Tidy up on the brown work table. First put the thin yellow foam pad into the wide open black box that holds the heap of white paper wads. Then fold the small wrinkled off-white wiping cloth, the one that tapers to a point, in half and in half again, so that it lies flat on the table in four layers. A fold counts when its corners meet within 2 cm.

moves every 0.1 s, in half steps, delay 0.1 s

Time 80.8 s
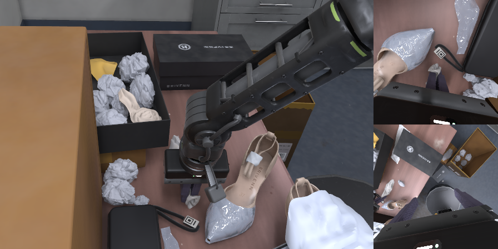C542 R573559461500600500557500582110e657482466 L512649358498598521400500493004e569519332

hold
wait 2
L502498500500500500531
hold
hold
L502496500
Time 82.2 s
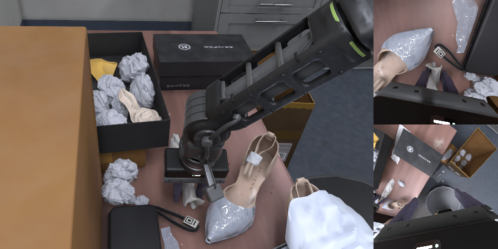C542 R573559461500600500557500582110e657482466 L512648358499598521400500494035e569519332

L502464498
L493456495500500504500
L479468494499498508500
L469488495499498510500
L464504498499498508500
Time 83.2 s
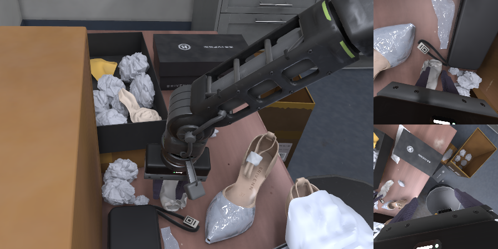C542 R573559461500600500557500582110e657482466 L501648357492598520400494493035e567522333

L498482498
L505462493
L511450489502500500500
L520440486508500497500
L532432482513502492500e537472470
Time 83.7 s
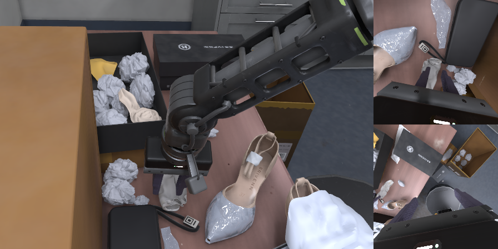C542 R573559461500600500557500582110e657482466 L503636354493597524400495493035e571516331

L534434482513504492500e537474472
L531446486511504493500e530478480
L521464494507502495500
L512484497504500498500
hold
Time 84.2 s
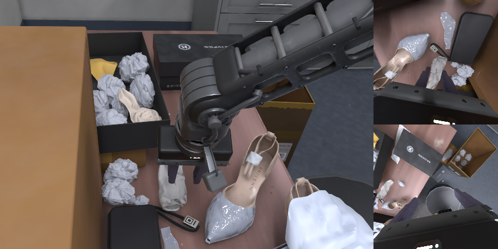C542 R573559461500600500557500582110e657482466 L509626351498595531400500494035e578510327

L502498500
hold
hold
L506498517492504503513
L510496535482508504500
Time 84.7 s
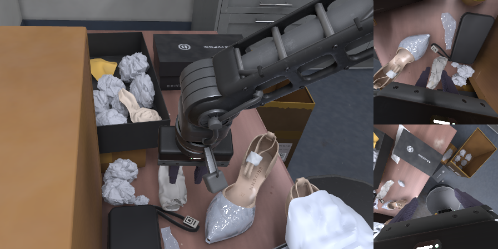C542 R573559461500600500557500582110e657482466 L509626354498596527400499496035e578509328

L512494551474510505500
L515496559468510506500
L517494562466512506500
L515494563467512508500
L513496561467512508500
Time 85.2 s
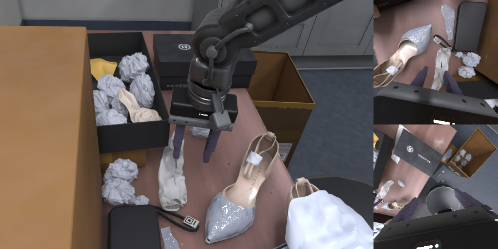C542 R573559461500600500557500582110e657482466 L513625370493600499401493508048e576501344

L511498561467512508500
L509500561467512508500e477508563
L507502562466512506500e473518565
L501506560467512508500
L497508561467512508500
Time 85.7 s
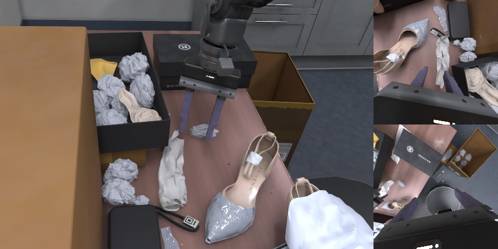C542 R573559461500600500557500582110e657482466 L514626385486595472403491521048e569503363

L495510561469512508500
L495512561469512508500
L496514555467514508500
L495516547469512508500
L494526537475510507500
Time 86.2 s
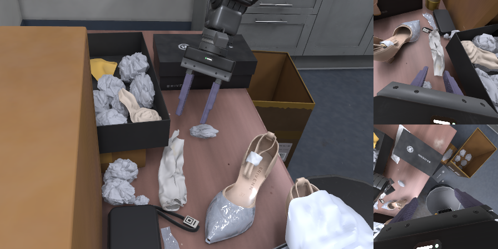C542 R573559461500600500557500582110e657482466 L511631402474580446407494535048e564516387

L491538523482508504500e498550567
L490542503
L491538489
L497524488
L500508496500500502500
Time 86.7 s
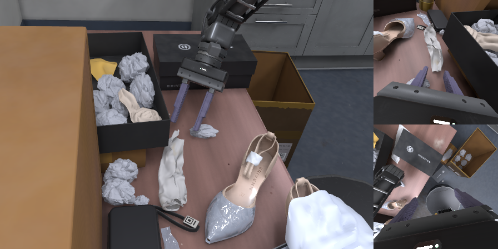C542 R573559461500600500557500582110e657482466 L509640402472577442408495538048e563525396

hold
hold
L499498494503496508510
L494500487506492517500
L492502485509490523500
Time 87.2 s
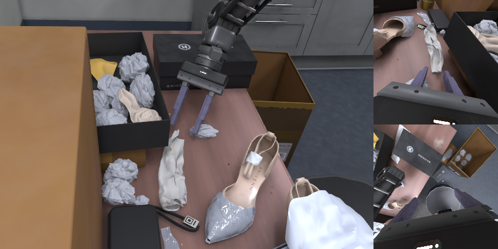C542 R573559461500600500557500582110e657482466 L508641400467575443407486534056e563524396

L494506483509490523500
L492516481508492519500
L490524481506494513500
L492516487503496508500
hold
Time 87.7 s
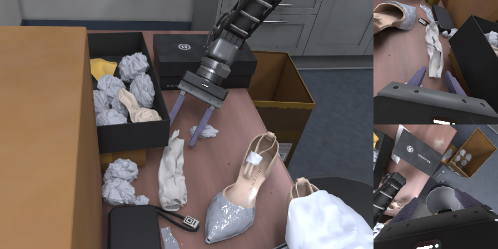C542 R573559461500600500557500582110e657482466 L506645396461574445408472527058e563525396

L502498500
hold
L502498502500500500460
L502500500500500500460
L502502500500500500460
L502504500
L500504500500500500460
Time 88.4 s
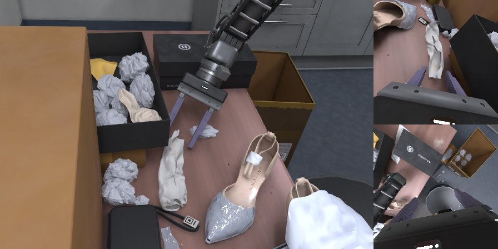C542 R573559461500600500557500582110e657482466 L506645396461574445408472527052e563526397

L500502500500500500460
L502502500500500500462e503502508
L502502500e505502511
L502502500
hold
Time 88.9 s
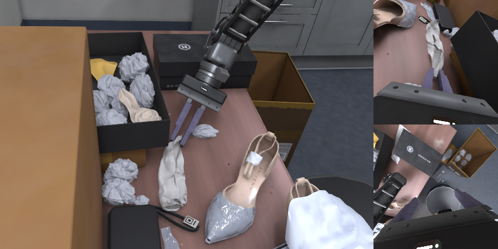C542 R573559461500600500557500582110e657482466 L506647396461574444408472527003e563526398

hold
hold
hold
L504486496510500501500e510472501
L503472494518500500500e519446492
L503464492522500499500e520440478
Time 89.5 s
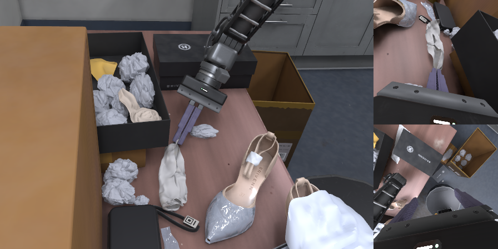C542 R573559461500600500557500582110e657482466 L506644395461577450408470525002e566520398

L505468487522500497500e514446464
L504468485524500497500
L504470483526498497500
L504472481528498497500
L503474477530498497500
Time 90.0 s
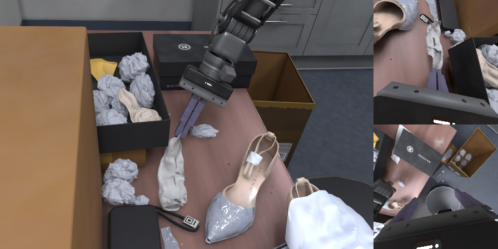C542 R573559461500600500557500582110e657482466 L507636391463588469407467517002e569506384

L503476475530498497500
L503478475530498497500
L503482473532498496500
L503484471534498494500
L503488470534498494500
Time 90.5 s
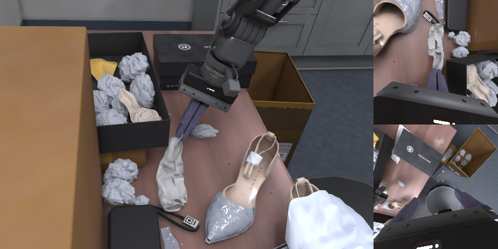C542 R573559461500600500557500582110e657482466 L507631384467594495406467506002e574498364

L502492468534500496500
L500496468532500498500
L500500468532500496500
L500504466532500496500e516540391
L500508462532500496500
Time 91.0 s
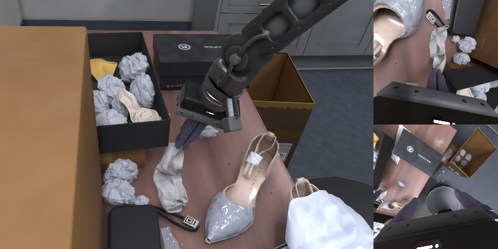C542 R573559461500600500557500582110e657482466 L507630376470593520405470497002e578503337

L498512464532500496500
L498516464534500496500
L498520464534500498500
L498522462534500498500
L496524468532502496500
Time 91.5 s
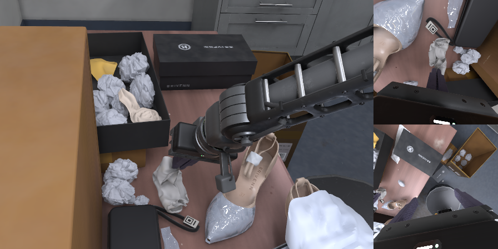C542 R573559461500600500557500582110e657482466 L505636364473583549404476488002e585524311

L499526474528502497500
L500528480524500499500
L500526486522500499500
L501518492514500498500
L504508496506500499500
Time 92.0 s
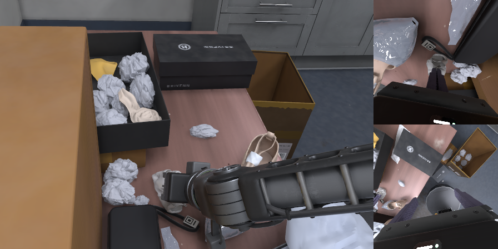C542 R573559461500600500557500582110e657482466 L505642359475571566403481485002e589544302

hold
hold
hold
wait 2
L507496495497502494500
L513496490495504489500
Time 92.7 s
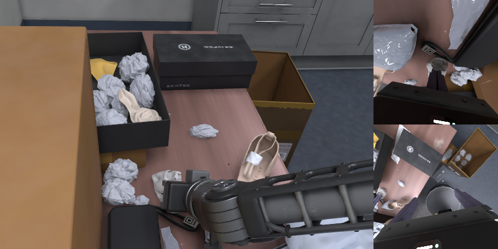C542 R573559461500600500557500582110e657482466 L505643358477571566403482485002e589544302

L513498486495504489500
L513498486495506489500
L515502488495504489500
L515504488497504490500
L509502493497502494500
